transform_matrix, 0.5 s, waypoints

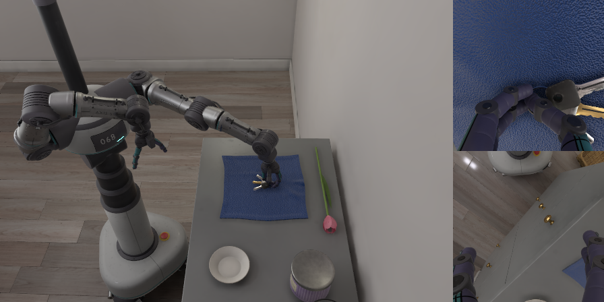R 273 35 181, 0 0 -100, 0 100 0, 83, tips 0 -50 96, 8 49 97, -8 49 97. L 494 322 14, 17 7 -98, -77 -61 -18, 0, tips 0 3 95, 8 -2 97, -8 -3 97. Camera 1026 -302 1009, -54 44 -72, 67 74 -4
right matrix: -1.000 -0.002 0.001 0.273 -0.002 1.000 0.000 0.035 -0.001 0.000 -1.000 0.181; gripper: 0.083; thumb: 0.000 -0.050 0.096; index: 0.008 0.049 0.097; middle: -0.008 0.049 0.097
left matrix: 0.609 -0.774 0.173 0.494 -0.792 -0.607 0.069 0.322 0.052 -0.180 -0.982 0.014; gripper: 0.000; thumb: 0.000 0.003 0.095; index: 0.008 -0.002 0.097; middle: -0.008 -0.003 0.097

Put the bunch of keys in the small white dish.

right matrix: -1.000 -0.002 0.001 0.274 -0.002 1.000 0.000 0.036 -0.001 0.000 -1.000 0.181
left matrix: 0.610 -0.774 0.172 0.492 -0.791 -0.608 0.068 0.318 0.052 -0.178 -0.983 0.049; thumb: 0.000 -0.017 0.081; index: 0.008 0.015 0.087; middle: -0.008 0.016 0.086
